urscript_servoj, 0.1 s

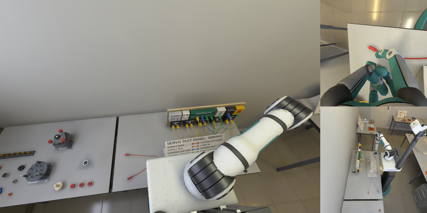R joints 66 69 116 -147 35 42, 167 -437 868, -13 -48 -87, 74 53 -41, 26, tips 0 32 88, 20 -7 146, -7 -8 126, -12 16 147, 18 4 103. Torso joints 937. Base. Camera 14 173 1875, 59 -9 -80, -14 -99 0
servoj([1.1552, 1.2110, 2.0272, -2.5576, 0.6037, 0.7266])
rq_move(213)
set_thumb([0.000, 0.032, 0.088])
set_index([0.020, -0.007, 0.146])
set_middle([-0.007, -0.008, 0.126])
set_ring([-0.012, 0.016, 0.147])
set_little([0.018, 0.004, 0.103])
set_torso([0.937])
set_base([0.000, 0.000, 0.0000])

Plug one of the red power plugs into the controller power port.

servoj([1.1942, 1.2636, 1.9666, -2.6232, 0.5999, 0.7147])
rq_move(205)
set_thumb([0.000, 0.028, 0.100])
set_index([0.020, -0.006, 0.145])
set_middle([-0.013, -0.018, 0.111])
set_little([0.020, 0.006, 0.093])
set_base([0.000, 0.000, -0.0001])
